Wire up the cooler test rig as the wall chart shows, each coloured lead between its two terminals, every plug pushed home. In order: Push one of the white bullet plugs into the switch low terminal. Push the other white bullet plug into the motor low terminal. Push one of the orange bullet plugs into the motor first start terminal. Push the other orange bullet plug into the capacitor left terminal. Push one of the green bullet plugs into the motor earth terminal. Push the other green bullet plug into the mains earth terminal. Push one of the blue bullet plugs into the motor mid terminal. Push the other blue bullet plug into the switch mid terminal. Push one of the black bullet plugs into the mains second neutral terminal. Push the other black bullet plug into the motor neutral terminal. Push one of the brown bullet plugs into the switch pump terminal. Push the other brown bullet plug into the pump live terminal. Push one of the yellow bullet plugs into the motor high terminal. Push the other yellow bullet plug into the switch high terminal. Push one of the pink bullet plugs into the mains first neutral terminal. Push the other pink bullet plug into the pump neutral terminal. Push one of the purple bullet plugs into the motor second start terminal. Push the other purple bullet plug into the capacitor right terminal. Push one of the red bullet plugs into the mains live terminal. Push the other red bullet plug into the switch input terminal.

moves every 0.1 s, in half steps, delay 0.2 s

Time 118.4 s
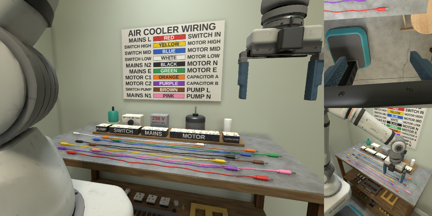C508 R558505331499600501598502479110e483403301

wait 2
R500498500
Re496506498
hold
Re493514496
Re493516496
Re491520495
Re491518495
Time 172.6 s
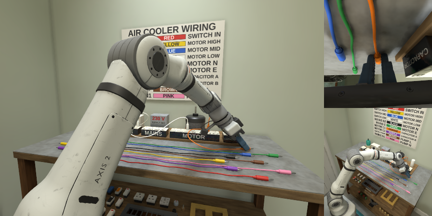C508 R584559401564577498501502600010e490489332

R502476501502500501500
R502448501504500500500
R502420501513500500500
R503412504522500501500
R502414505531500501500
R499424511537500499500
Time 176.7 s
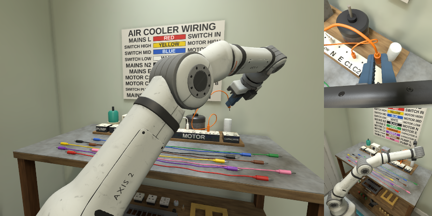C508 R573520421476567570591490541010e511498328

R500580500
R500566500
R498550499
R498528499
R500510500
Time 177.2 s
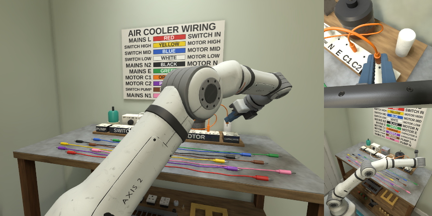C508 R572538422465563569589501545010e516502330

hold
hold
hold
hold
R500504500
R500508500
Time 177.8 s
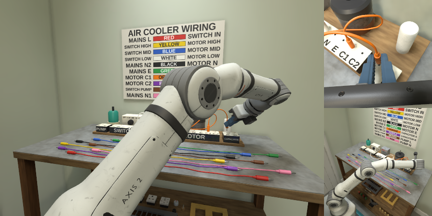C508 R572542422465564569589500545010e515502330

R500512500
R500512500
R501510498
R501510498
R501512498
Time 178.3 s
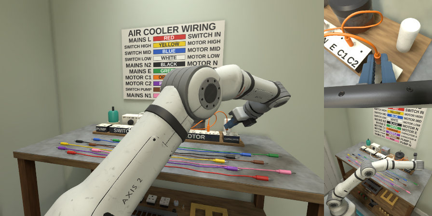C508 R572544422465563569589500545010e515502330

R501514498
R501516498
R501516498
R501518498
R501522498
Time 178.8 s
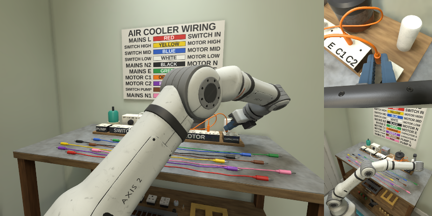C508 R572546422465563570589500545010e515502330

R501524498
R501524498
R501528498
R502502501496500500500
hold
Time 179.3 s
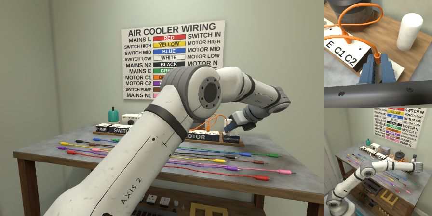C508 R572547422465562571589499545010e515502330

hold
R501502498
hold
hold
R501500498
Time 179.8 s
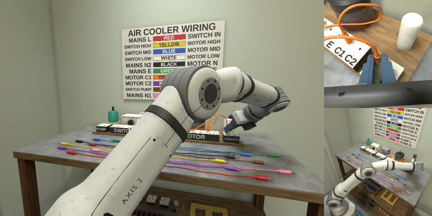C508 R572547422465563569589500545010e516502330

R501498498
R501498498498500499500
hold
R501498498498500499500
hold
R501498498498500499515
R501498498500500500507
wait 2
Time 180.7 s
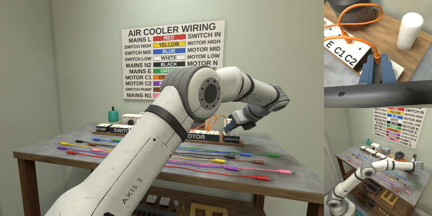C508 R572547422465564569589500545011e515502330

hold
R504490493
R509476480
R515464467496496495500
R518460462489492487500
R520462463483490480500
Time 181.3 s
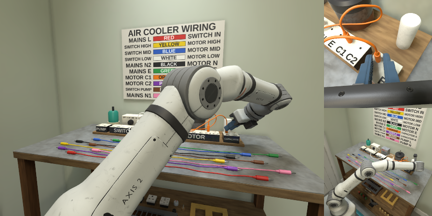C508 R573545420465564569589500545017e516502329

R515466467481488476500
R512470473478486473500
R512474477477484472500
R512472477477484472500
R513470480478484473500
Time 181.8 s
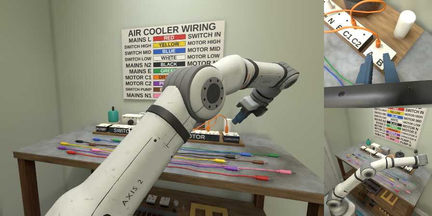C508 R578536411471578556584492554017e516502329

R510470481478486473500
R511468479477486472500
R510470476477484472500
R512474473476484473500
R510480464477486474500
